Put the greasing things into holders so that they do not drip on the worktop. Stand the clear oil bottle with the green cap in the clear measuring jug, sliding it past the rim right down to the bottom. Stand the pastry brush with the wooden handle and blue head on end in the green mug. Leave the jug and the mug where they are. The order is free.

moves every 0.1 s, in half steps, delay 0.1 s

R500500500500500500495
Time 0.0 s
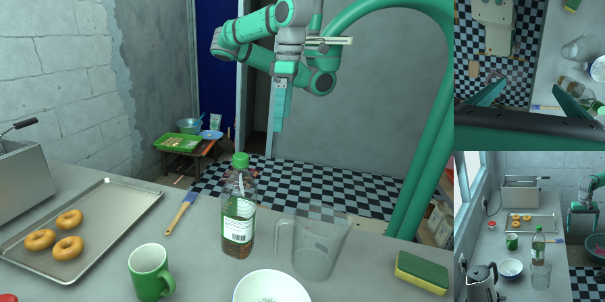C526 R537557422500600500465500406128e496508507

R495498493500502500500
R489496483500506500494
R476492464500510500500
R464488443500516500495
R454484425500522500500
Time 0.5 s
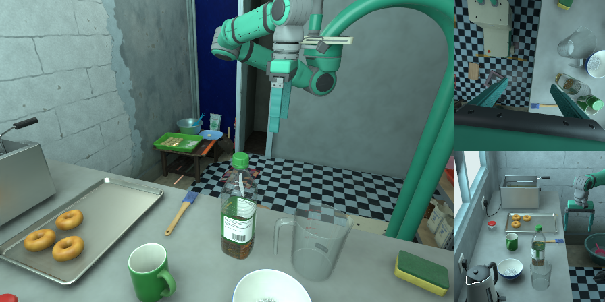C526 R533556416500600500459500409112e497508504

R448482415498526501494
R444484410499526503500
R444486410499526503495
R444492412499526503500
R445498414498526501495
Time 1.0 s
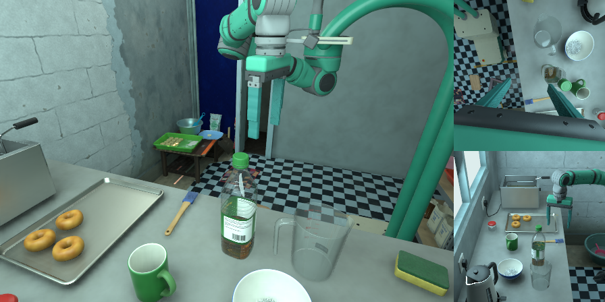C526 R519552392501600501439501421101e504505487

R446504417499524503500
R447512426499522503494
R457512441499518503500
R470508460497512503500
R485502476497508503500
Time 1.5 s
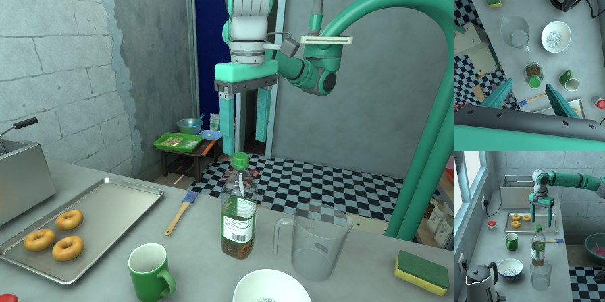C526 R506554373501600501424502435090e514508466

hold
hold
R498500501
R500500500500500500497
R498506501
R498516501500500500490
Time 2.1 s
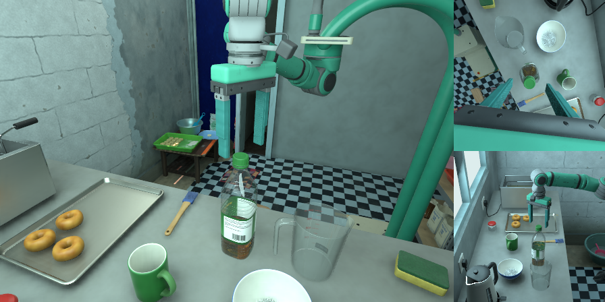C526 R505554371500600500422500437090e516508464

R497532503
R497546503
R497546503
R498534501
R498518501
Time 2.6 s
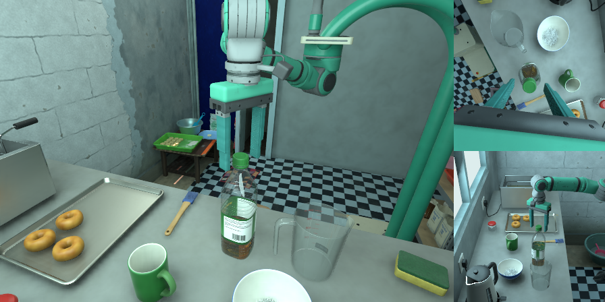C526 R504564371500600500422500437080e513513466

R500508500
hold
R500500500500500500460
R500498500500500500460
R500498500500500500460
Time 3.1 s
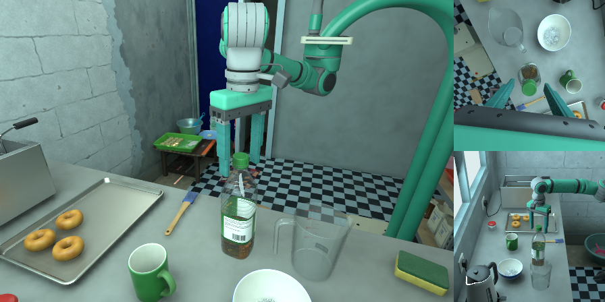C526 R504566371500600500422500437068e512514466

R500500500500500500460
hold
hold
R500488500
R498472501500502500500
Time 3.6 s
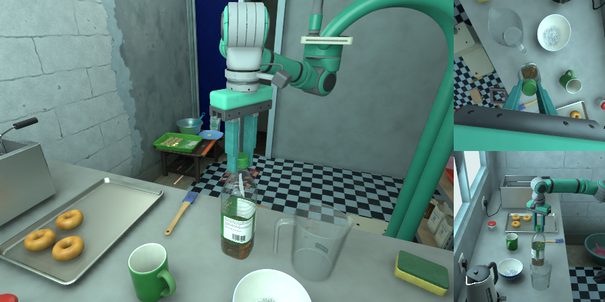C526 R504566371500600500422500437035e512514466

R499446503500504500500
R499424503500506500500
R504408501500506500500
R513402500501508502500
R521404499501510502500
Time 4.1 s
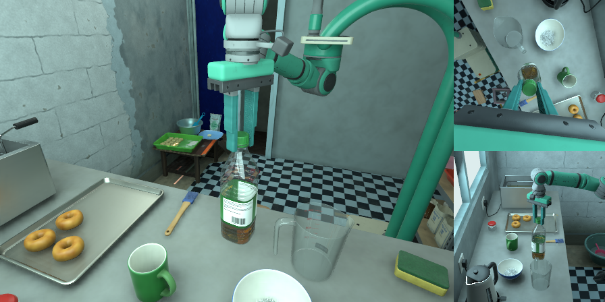C526 R504551371501600500420501440035e517506463

R530412493500510500500
R550422484500512500500
R570430475501512502500
R585448469501512502500
R588468468500512500500
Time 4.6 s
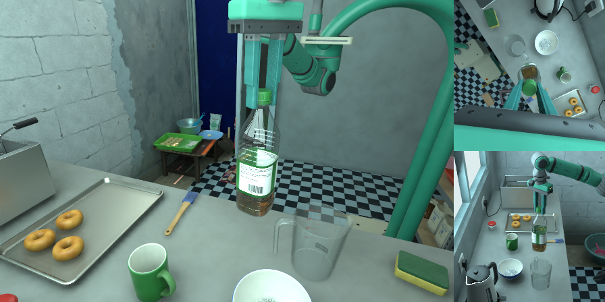C526 R516528368500600501414500449035e531495455

R587484470500512500500
R587490470500512500500
R581498472497510499500
R577502476497508499500
R558502483500506500500
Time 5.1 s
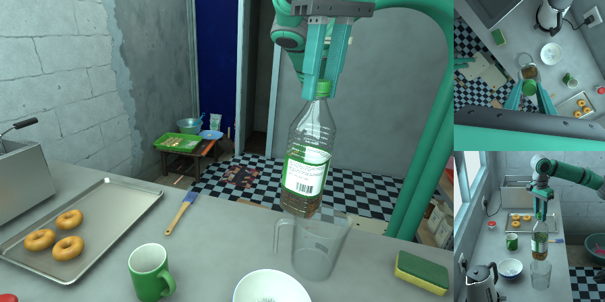C526 R540524360500600500409500459035e543493448

R539502490500504500500
R516500496
hold
hold
R501498502
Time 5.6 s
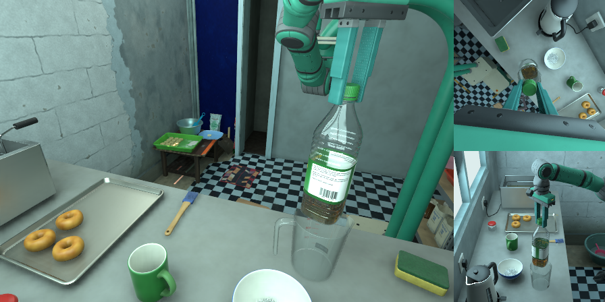C526 R549524357500600500408500462035e546493446

hold
hold
R500508500
R502522499
R502536499
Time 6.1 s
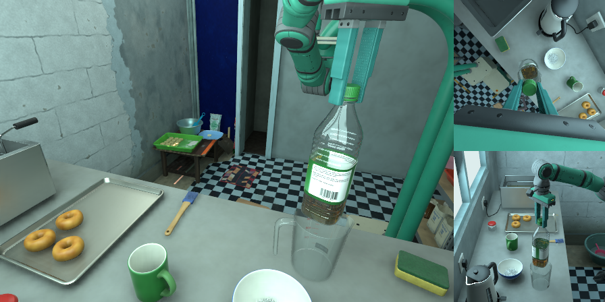C526 R549525357500600500408500462035e545493446

R504548499
R502560499
R498570501
R497574503
R501576504
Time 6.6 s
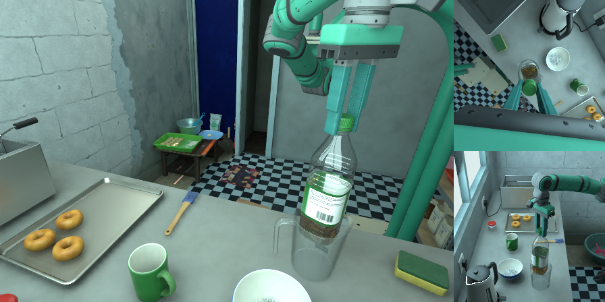C526 R549541357499600500408499462035e536500449

R501578502
R497574499
R500560500
R501542502
R501528502
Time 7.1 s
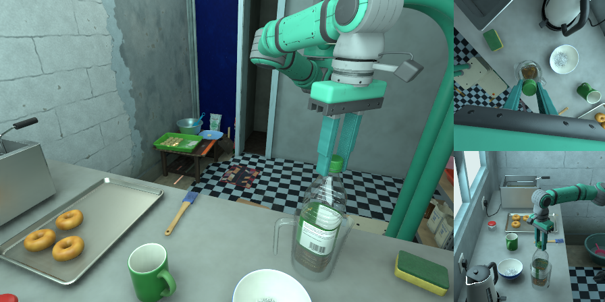C526 R549561357500600500408500462035e528509450

R500518500
R500508500
hold
hold
R500498500
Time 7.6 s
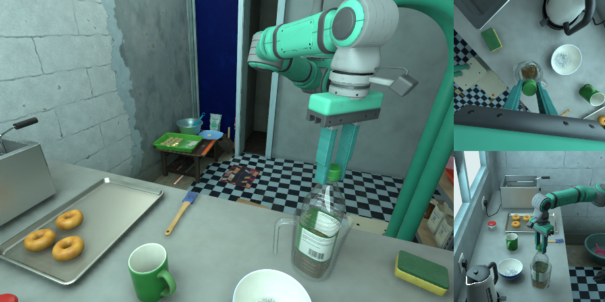C526 R549565357500600500408500462035e527511451

hold
hold
hold
hold
hold
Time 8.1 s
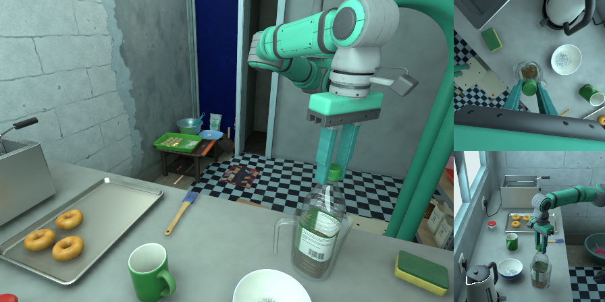C526 R549565357500600500408500462035e527511451

hold
hold
R500498500500500500533
R500500500
hold
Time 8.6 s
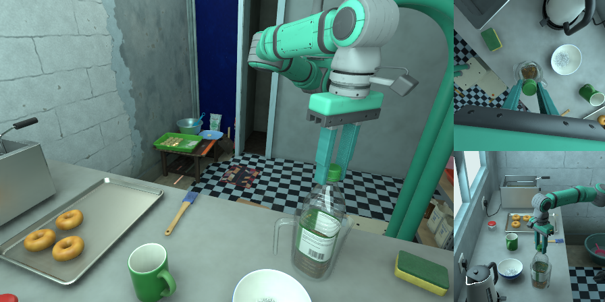C526 R549565357500600500408500462053e527511451

hold
hold
hold
hold
hold
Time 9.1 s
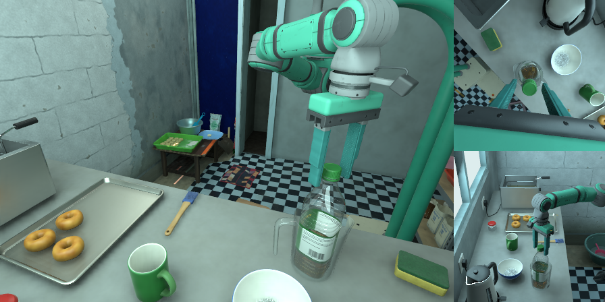C526 R549565357500600500408500462068e527511450

R498500501
hold
R498498501
R498498501
R499500503
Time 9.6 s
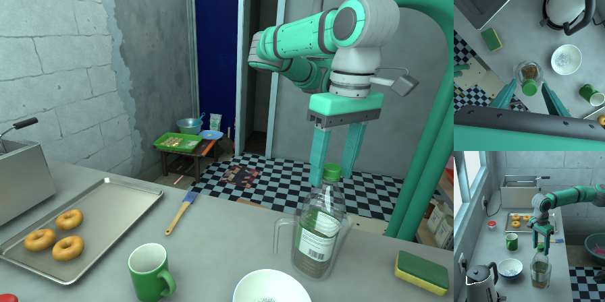C526 R549565357500600500408500462068e527511450

R501500502
hold
hold
R502490499
R503476501
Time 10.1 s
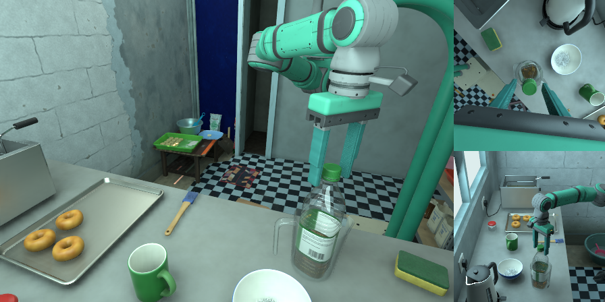C526 R549565358500600500408500462068e527511451

R499448504500502500500
R490430508502504499500
R459446521502508499500
R423478534502512499500
R408504540503516501500
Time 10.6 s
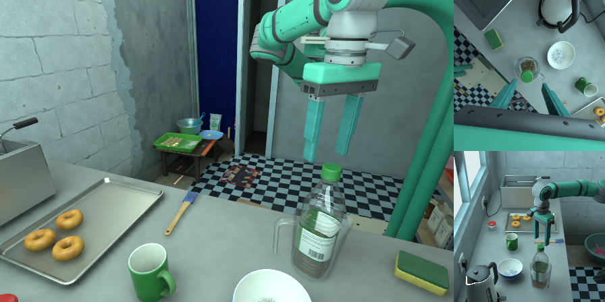C526 R543552361500600501406500466068e529505452

R412520538503516501503
R414530538502516499500
R413538536502516499495
R419550534503516501500
R423560534503516501500
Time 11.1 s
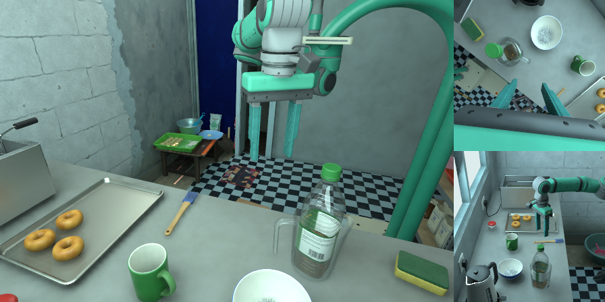C526 R518560371501600503402501481066e517508463

R425564534503516501500
R425564534503516501500
R425566534503518501500
R425568534503518501497
R429564534502516499507
